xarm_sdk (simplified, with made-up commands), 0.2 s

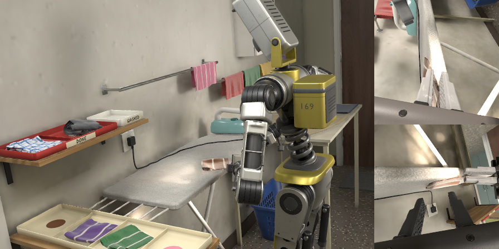R 300 -180 927, 64 65 -41, -71 70 0, 40. L 309 -50 884, 63 -74 -24, -2 30 -95, 12. Base. Camera -519 1482 1513, 55 -80 -24, -84 -54 -10
right.set_servo_cartesian([300.4, -180.2, 926.6, 179.6, 66.0, -135.0])
right.set_gripper_position(307)
left.set_servo_cartesian([309.2, -50.3, 884.0, -104.3, 10.0, -142.4])
left.set_gripper_position(91)
base.move(0.0, 0.0, 0.0)

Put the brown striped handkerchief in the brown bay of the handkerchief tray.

right.set_servo_cartesian([300.4, -180.1, 926.6, 179.6, 66.0, -135.0])
left.set_servo_cartesian([310.2, -49.3, 887.0, -104.3, 10.0, -142.4])
left.set_gripper_position(52)
base.move(-0.1, -0.1, 0.0)
